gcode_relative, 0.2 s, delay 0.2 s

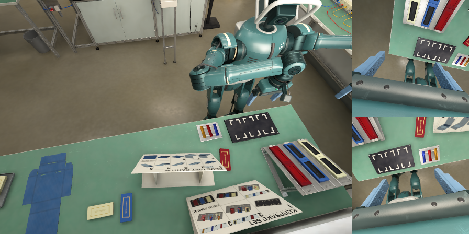R 387 -159 419, 1 0 -100, 0 -100 0, 105. L 444 224 441, 1 0 -100, 0 -100 0, 110. Base. Camera 690 -608 990, -46 10 -88, 21 98 1

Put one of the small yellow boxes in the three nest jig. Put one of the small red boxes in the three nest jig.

T1 G91 G1 X19.4 Y23.1 Z-33.1 A-0.2 B-2.6 C0.0 S76.0
T2 G91 G1 X18.0 Y2.9 Z-45.4 A0.4 B-3.1 C0.0 S76.0
